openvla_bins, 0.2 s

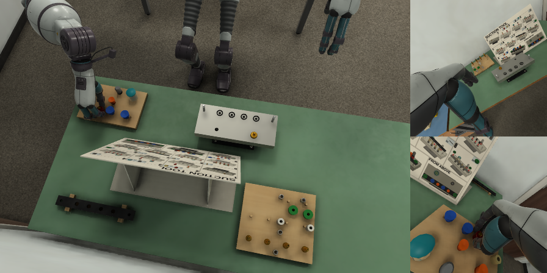R -383 -104 1048, 3 36 93, -19 92 -35, 13, tips 22 42 152, 33 75 155, 8 75 154. L 348 -308 816, 3 36 93, 19 -92 35, 119, tips 21 14 152, 30 -130 154, 6 -130 154. Base. Camera 1772, -3 -36 -93

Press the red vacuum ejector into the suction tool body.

128 125 120 128 128 128 0 128 128 128 128 128 128 128 128 128 128 128 128 128 128 128 255 128 128 128 128 128 128 128 128 128 128 128 128
